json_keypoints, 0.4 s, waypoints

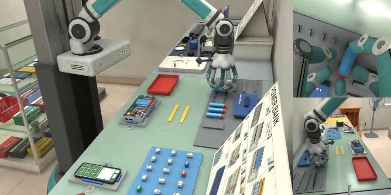R 657 145 807, 2 -8 -100, 44 89 -7, 41, tips 0 -26 144, 34 -14 146, 15 20 143, -23 26 146, -23 -7 143. Base. Camera 972 -1015 1343, -46 77 -44, 87 48 -7
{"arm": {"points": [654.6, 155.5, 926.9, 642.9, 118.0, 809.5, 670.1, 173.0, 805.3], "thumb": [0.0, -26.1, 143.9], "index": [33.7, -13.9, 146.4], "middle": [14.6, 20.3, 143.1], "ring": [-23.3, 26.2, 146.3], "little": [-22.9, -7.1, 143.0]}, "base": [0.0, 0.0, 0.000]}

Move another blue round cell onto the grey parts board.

{"arm": {"points": [657.8, 156.5, 920.2, 649.4, 125.7, 802.2, 670.0, 167.3, 799.1], "index": [23.1, -7.0, 142.2], "middle": [14.6, 20.4, 143.0], "ring": [-13.4, 18.6, 142.0], "little": [-22.9, -7.0, 143.0]}}
